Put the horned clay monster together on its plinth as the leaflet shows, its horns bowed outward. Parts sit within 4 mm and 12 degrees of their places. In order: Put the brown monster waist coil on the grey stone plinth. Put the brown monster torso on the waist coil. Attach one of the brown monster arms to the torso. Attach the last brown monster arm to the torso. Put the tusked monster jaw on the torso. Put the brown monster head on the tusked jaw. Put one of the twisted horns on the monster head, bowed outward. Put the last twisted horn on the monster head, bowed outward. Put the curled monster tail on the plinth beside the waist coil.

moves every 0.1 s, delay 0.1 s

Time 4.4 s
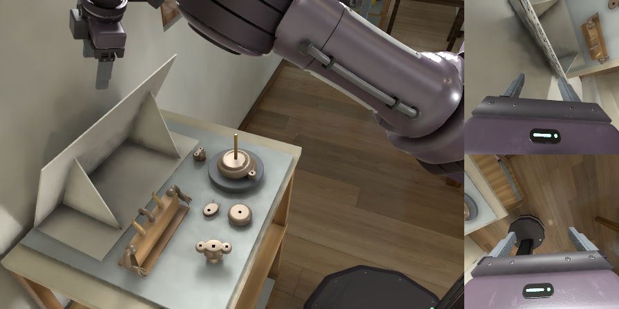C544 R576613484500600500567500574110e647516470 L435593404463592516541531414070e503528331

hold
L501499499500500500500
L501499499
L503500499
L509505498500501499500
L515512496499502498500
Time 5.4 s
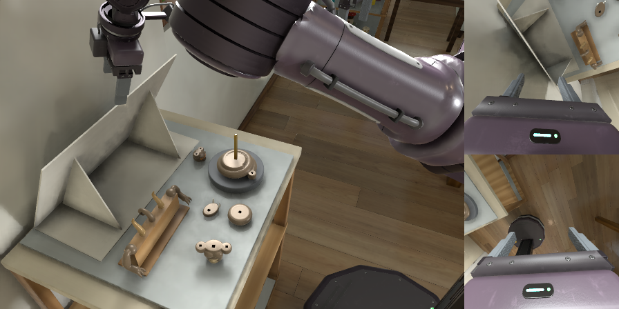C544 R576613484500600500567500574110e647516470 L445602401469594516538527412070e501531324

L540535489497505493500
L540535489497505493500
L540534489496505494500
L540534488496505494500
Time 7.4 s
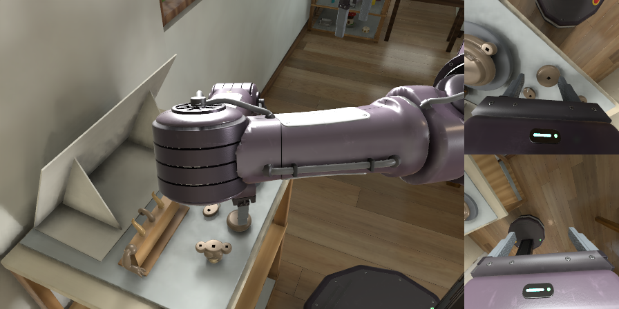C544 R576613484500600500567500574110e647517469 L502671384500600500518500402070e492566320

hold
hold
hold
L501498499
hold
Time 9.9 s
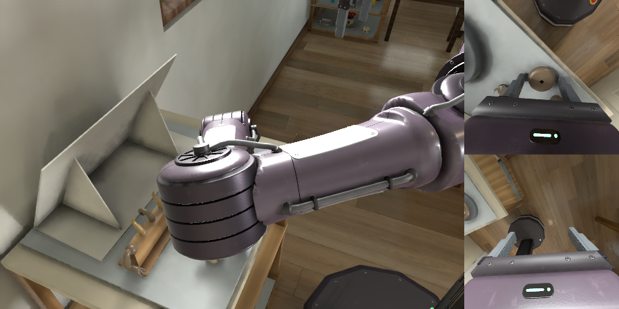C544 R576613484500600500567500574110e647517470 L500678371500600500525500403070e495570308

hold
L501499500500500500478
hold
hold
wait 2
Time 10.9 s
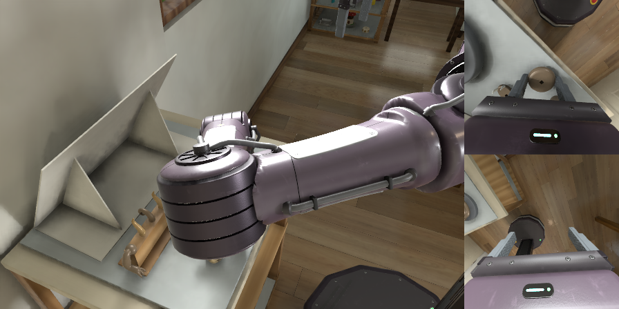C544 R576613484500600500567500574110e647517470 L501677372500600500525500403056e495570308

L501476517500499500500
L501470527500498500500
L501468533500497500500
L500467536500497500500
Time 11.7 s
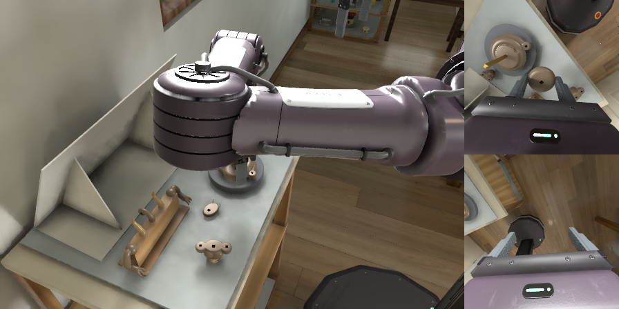C544 R576612484500600500567500574110e647516470 L501652397500600500531500405056e492559326

L500468536500498500500e508471537
L500471536500497500500e509476535
L500486532500497500500e507490533
L500501527501498500500
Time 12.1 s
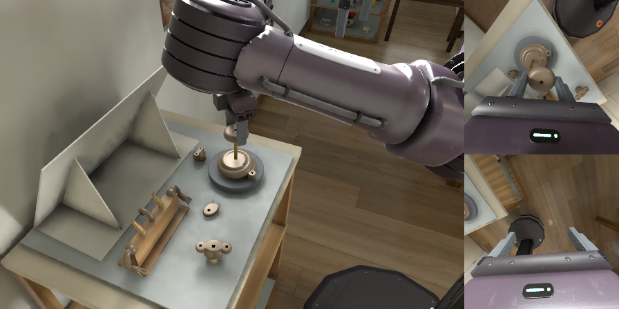C544 R576613484500600500567500574110e647516470 L501639414500600500535499406056e495546342

L500510515
L500512504
L500507499
hold
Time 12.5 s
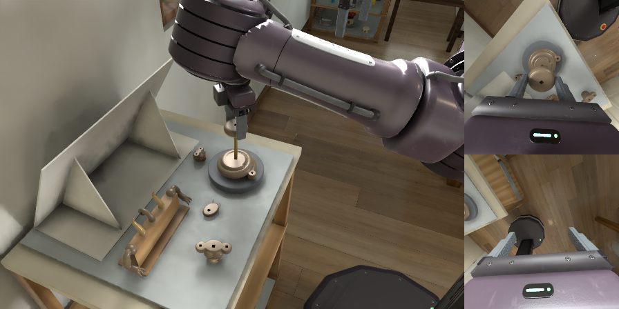C544 R576613484500600500567500574110e647516470 L500643420500600500536500407056e496548349

hold
hold
L501500499
L501501498500499500500
L501502498
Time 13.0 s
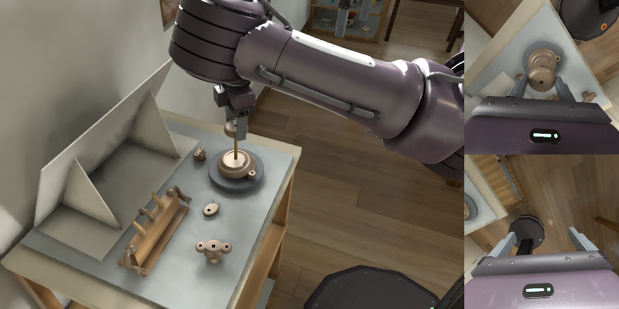C544 R576613484500600500567500574110e647516470 L501643420500600500536500407056e496548349

L500502498
L500502499
L500502499
L501502499
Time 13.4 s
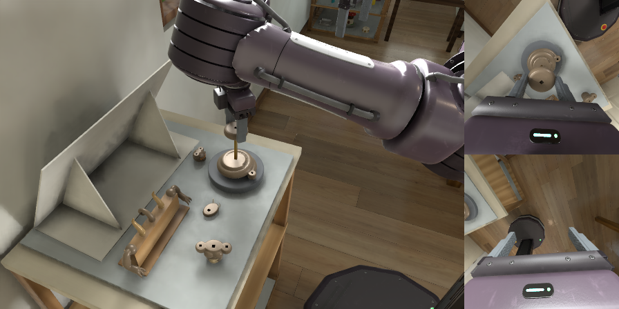C544 R576613484500600500567500574110e647516470 L501645419500600500537500407056e495549349

L501501499
L501501499
L500501499
L500502499
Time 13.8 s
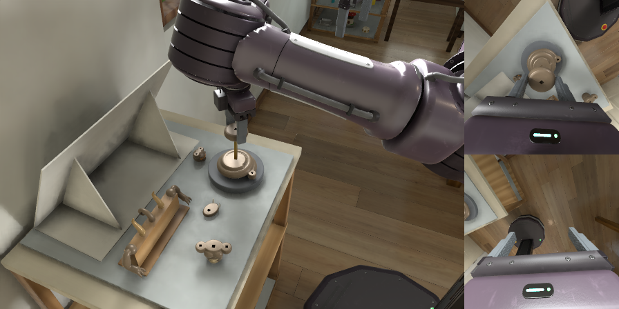C544 R576613484500600500567500574110e647516470 L501646419500600500537500407056e495549350

L501504499
L501504499
L501504499
L501505499
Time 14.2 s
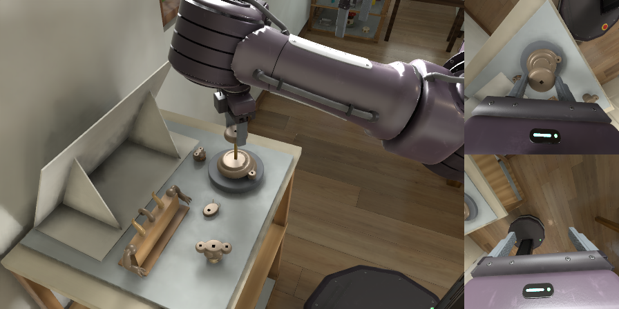C544 R576613484500600500567500574110e647516470 L501647419500600500537500407056e495550350

L501505499
L500504499
L500504499
L501505499
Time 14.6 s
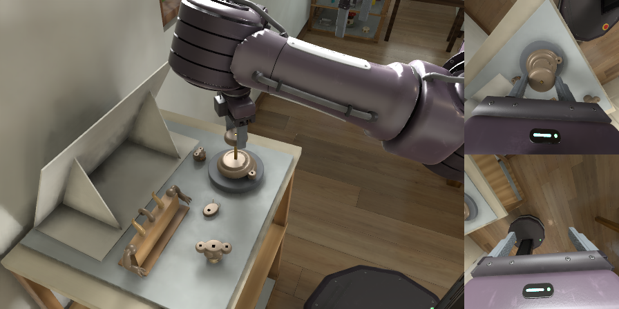C544 R576613484500600500567500574110e647516470 L501650419500600500537500407056e495552350

L501505499
L500505499
L500504499
L501504499
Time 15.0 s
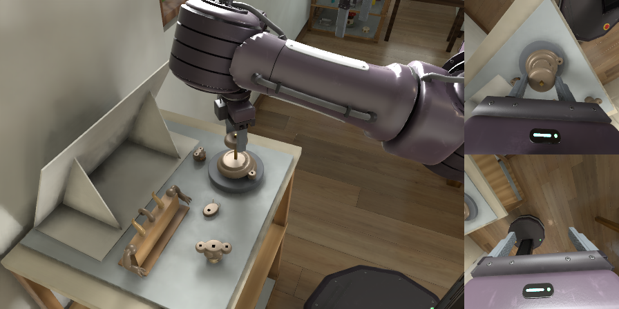C544 R576613484500600500567500574110e647516470 L501652419500600500537500407056e495553351

L501505499
L501505499
L501505499
L501504499
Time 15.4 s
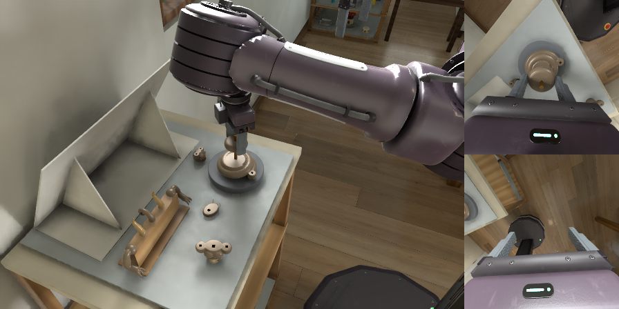C544 R576613484500600500567500574110e647516470 L501655419500600500537500407056e495554351

L501504499
L501504499
L500504499
L500505499
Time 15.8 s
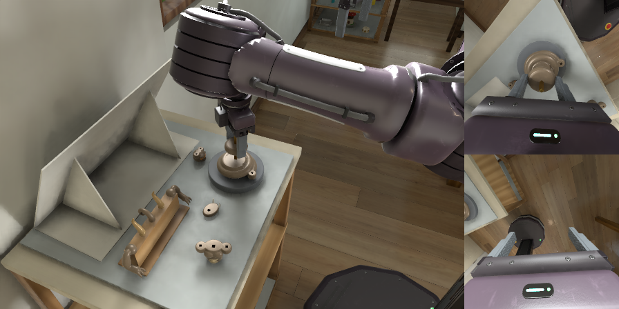C544 R576613484500600500567500574110e647516470 L501657419500600500537500407056e494556352

L501505499
L501504499
L500504499
L500505499
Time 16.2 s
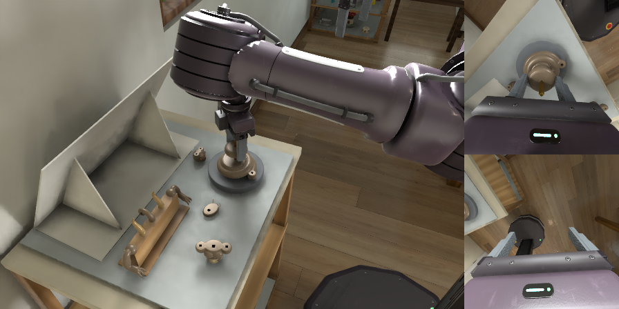C544 R576613484500600500567500574110e647516470 L501659419500600500537500407056e494557352

L501505499
L501504499
L501504499
L501504499e502501507
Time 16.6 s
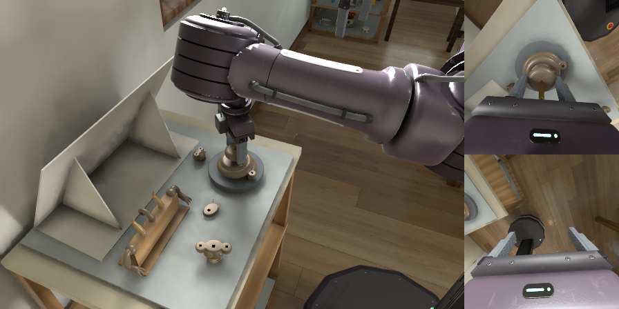C544 R576613484500600500567500574110e647516470 L501662419500600500537500407056e494558353

L500505499
L500504499
L501504499
L501504499
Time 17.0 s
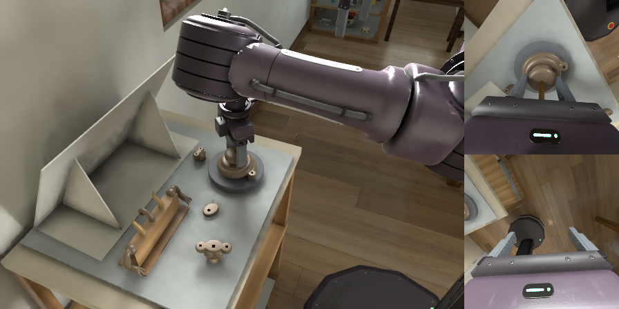C544 R576613484500600500567500574110e647516470 L501664419500600500537500407056e494559354

hold
hold
L500500499500500501514
L500500499500500501511
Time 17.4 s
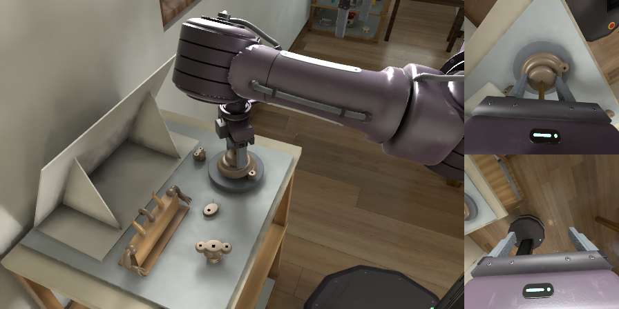C544 R576613484500600500567500574110e647516470 L501665419500600500537500407056e494559354

L501500499500500500500
hold
hold
L500499499
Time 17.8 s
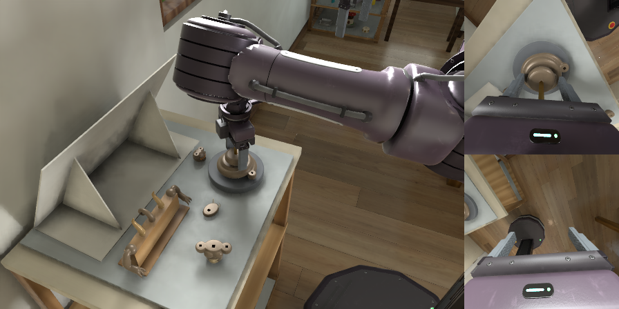C544 R576613484500600500567500574110e647516470 L501666419500600500537500407067e495559354

L500497499
L500490499
L501480499
L501467499
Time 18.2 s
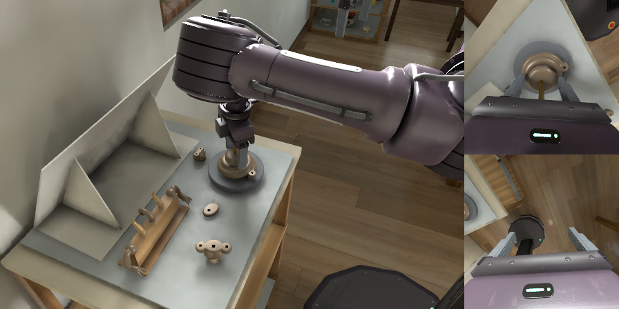C544 R576613484500600500567500574110e647516470 L501664419500600500537500407067e494559354

L500458496
L498458485499503500500e501477482
L496466472499506500500e500480473
L494486461500508500500e498491465
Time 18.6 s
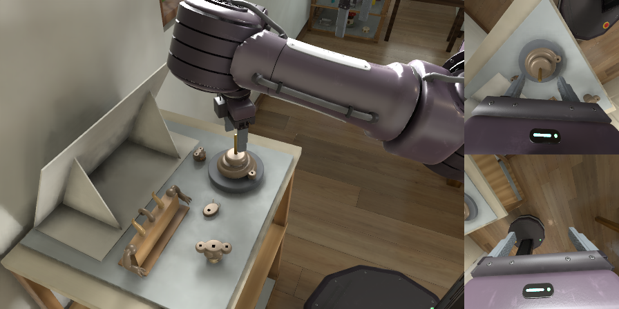C544 R576613484500600500567500574110e647516470 L500647417500600500535500406067e495550348

L492506453500509500482
L491515449500510499500
L491517450500510499500
L491518450500510500500
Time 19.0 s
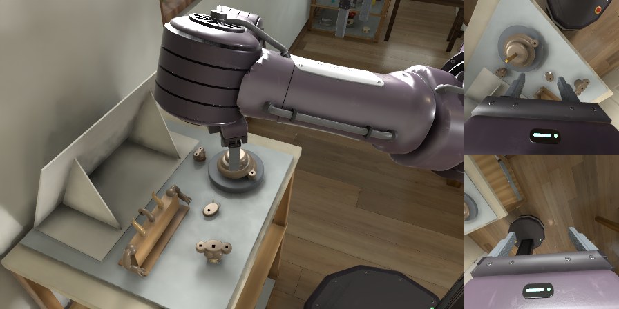C544 R576613484500600500567500574110e647516470 L496647397500600500522500402067e493549328

L491519450499510501500
L492519451499509501500
L493518453500509500500e513525455
L492518455500509500500e515527460
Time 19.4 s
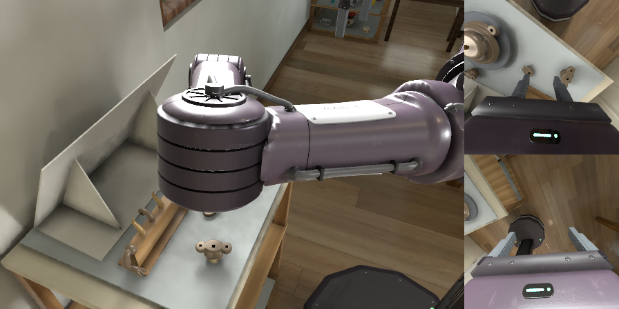C544 R576613484500600500567500574110e647516470 L492656376500600500507500400049e496556308

L493518460499508500500e514521469
L495516473500506500500e510514482
L498513486
L500506495500501501500
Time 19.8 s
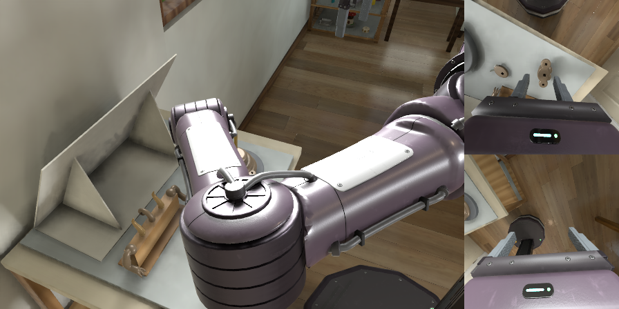C544 R576612484500600500567500574110e647516470 L489664359500600500495500400049e503566292

L501501499
hold
hold
hold
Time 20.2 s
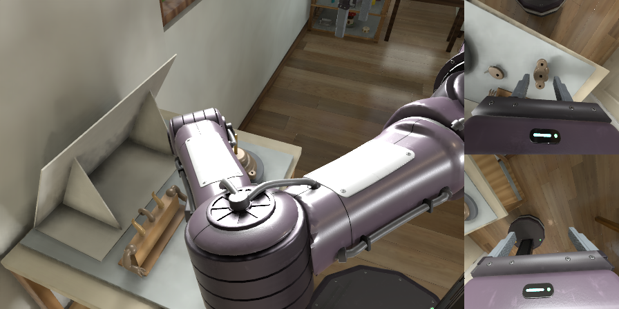C544 R576613484500600500567500574110e647516470 L488666358500600500494500400049e503567291

hold
L501508501
L501517501e494505508
L501519500e493506509
L501516500500500500478e494504508
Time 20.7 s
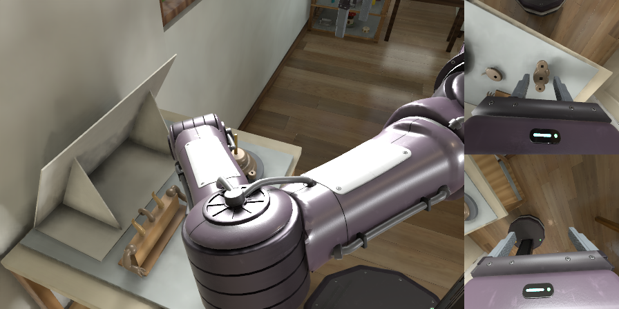C544 R576613484500600500567500574110e647517470 L488670358500600500494500400049e502568293

L501509500e497502504
hold
hold
hold
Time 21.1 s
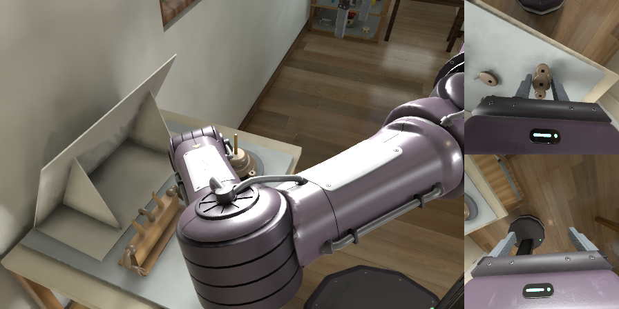C544 R576613484500600500567500574110e647516470 L488674358500600500494500400036e501569294

hold
L501497500
L502491504500497500500
L504484510500494500500
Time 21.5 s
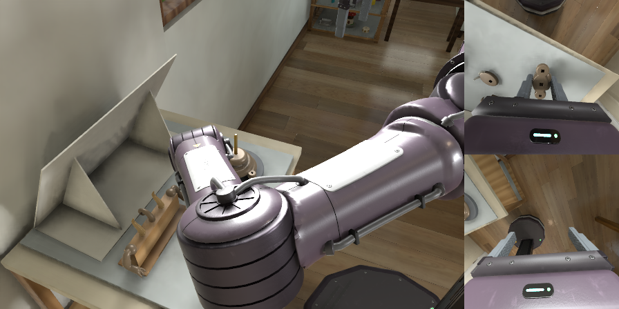C544 R576613484500600500567500574110e647516470 L488674358500600500495500400036e501569294

L506477523500487500500
L507472536500480500500
L508471543499477500500
L509471545499475500500
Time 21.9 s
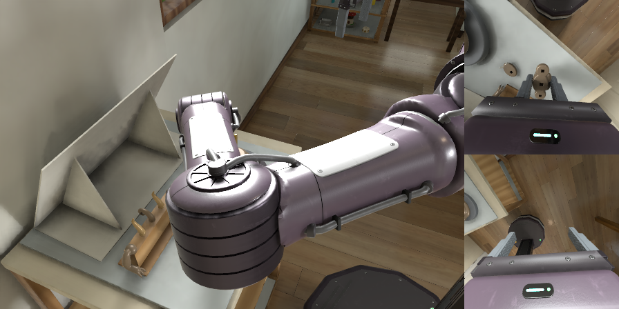C544 R576613484500600500567500574110e647516470 L491663370500600500519500402036e498566300

L509470545500474500500e487486542
L509470545501474500500e491478545
L510470545500474500500e495469548
L511470545500474500500e499469547
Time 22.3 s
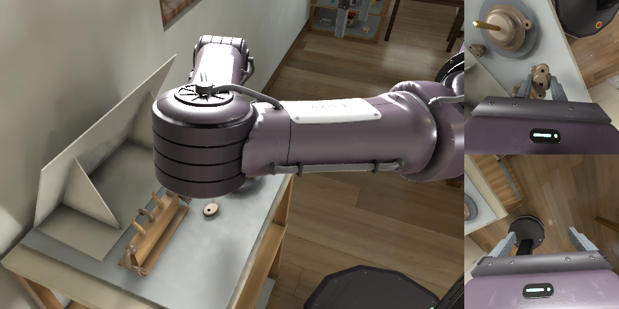C544 R576613484500600500567500574110e647516470 L494650390500600500555500417036e493559318

L510471545500474500500e503474546
L510473545500474500500e506477544
L509479542501476500500e507486541
L508488537501478500500e508490537
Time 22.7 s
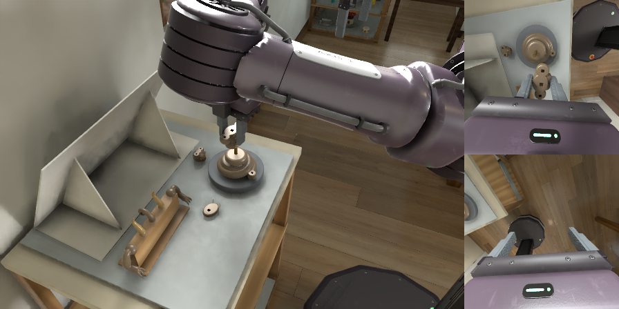C544 R576613484500600500567500574110e647516470 L499638411500600499583500444036e494547338

L506501523501486500500e507493527
L502508509501494500500e504499515
L501507500
L500502498500500500500
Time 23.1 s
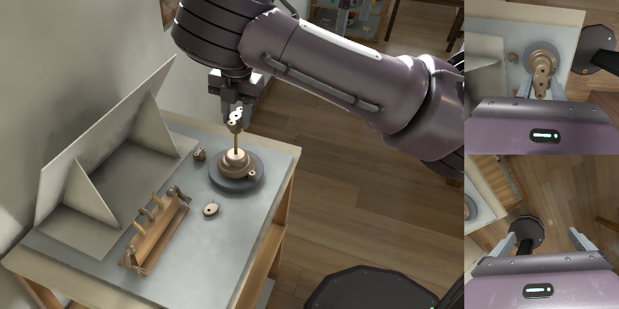C544 R576613484500600500567500574110e647516470 L501639420500600500592500460036e497544349

hold
L501500499
hold
hold
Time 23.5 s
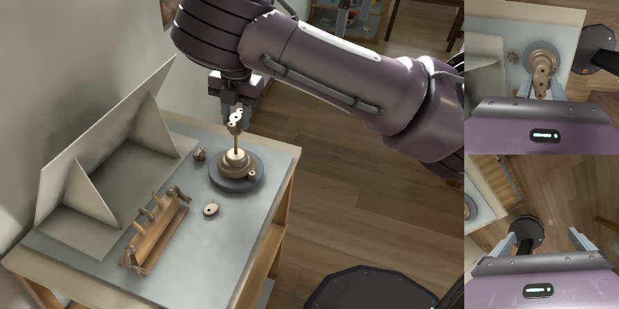C544 R576613484500600500567500574110e647516470 L501640420500600500592500460036e497544350

hold
L500499498
hold
hold
hold
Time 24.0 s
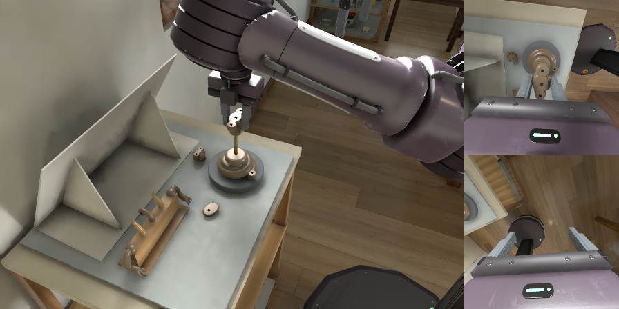C544 R576613484500600500567500574110e647517470 L501640419500600500592500460036e497544349

L501500499
L501502498
L500503497
L500503498
L501502499
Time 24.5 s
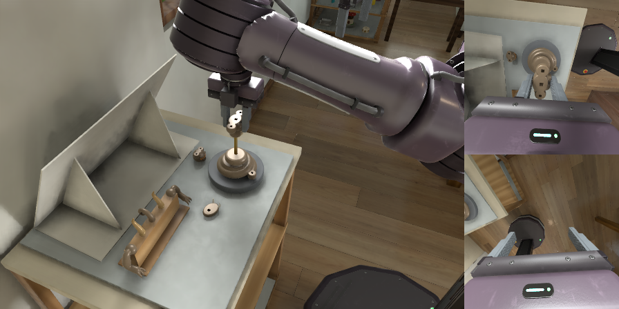C544 R576613484500600500567500574110e647517470 L501641419500600500592500460036e497545349

L501502499
hold
L500501499
L500502499
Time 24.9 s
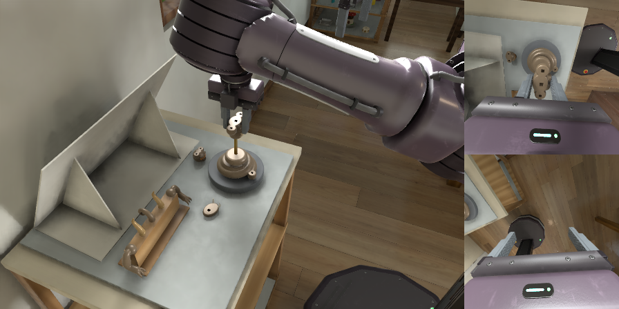C544 R576613484500600500567500574110e647517470 L501642419500600500592500460036e497545349

L501502499
L501502499
L501503499
L501504499
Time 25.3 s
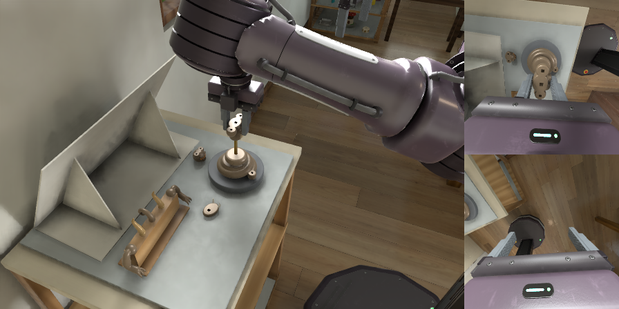C544 R576613484500600500567500574110e647517470 L501643419500600500592500460036e496546350

L501505499
L501505499
L501505499
L501504499
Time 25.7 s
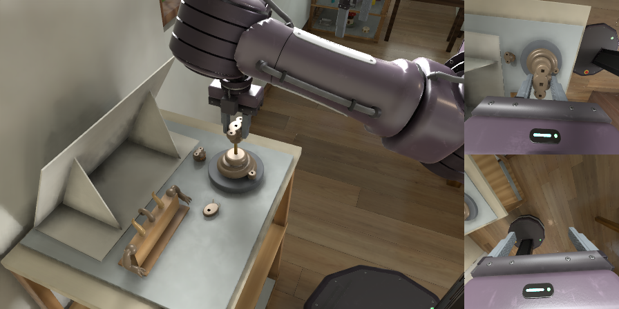C544 R576613484500600500567500574110e647517470 L501646419500600500592500460036e496547350

L501504499
L501505499
L501505499
L501505499
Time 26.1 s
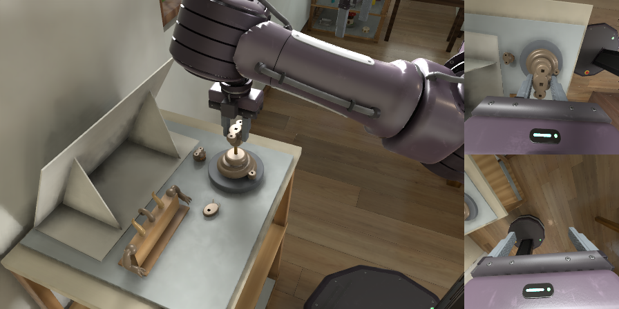C544 R576613484500600500567500574110e647517470 L501648419500600500592500460036e496549351

L501505499
L500505499
L500505499
L501504499
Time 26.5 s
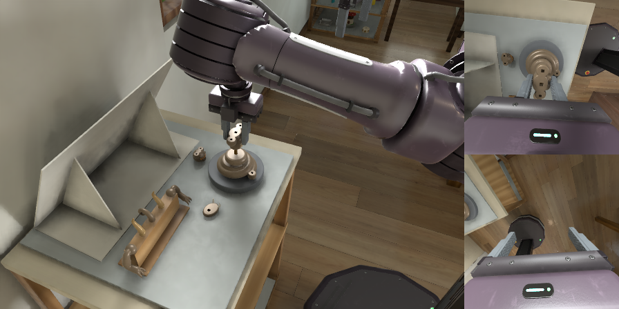C544 R576613484500600500567500574110e647517470 L500651419500600500592500460036e496550351

L501504499
L501505499
L501505499
L501504499
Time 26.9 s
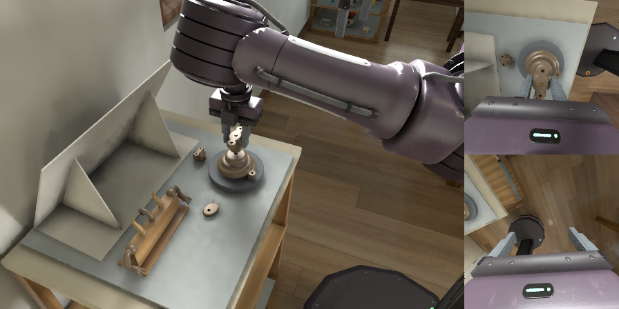C544 R576613484500600500567500574110e647517470 L501653419500600500592500460036e495551352

L501504499
L501505499
L501505499
L501504499
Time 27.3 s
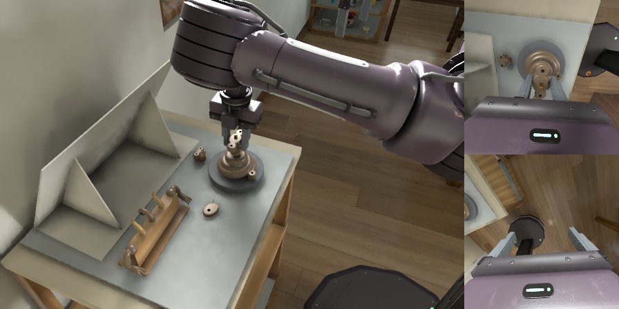C544 R576613484500600500567500574110e647517470 L501656419500600500592500460036e495553352

L501504499
L501503499
hold
hold
